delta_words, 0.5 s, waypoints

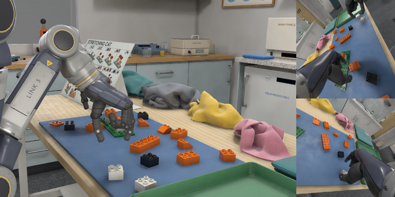R -72 248 724, 0 100 1, 98 0 20, 27, tips 15 18 124, 15 76 125, 6 44 75, -10 40 66, -22 39 60. L -169 258 1031, -1 100 0, -82 -1 57, 27, tips 15 -17 124, 15 -75 125, 6 -44 75, -10 -40 66, -22 -40 60. Base. Camera 338, 0 22 98, 100 -2 0

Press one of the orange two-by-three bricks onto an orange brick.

R right 6 down 2 near 42 cw 2 open 1t500499500i500500500m500500500r500500499l500499500 L right 12 down 26 near 16 cw 2 close 1t500499500i500500500m500500499r500500500l500500499 B500500500
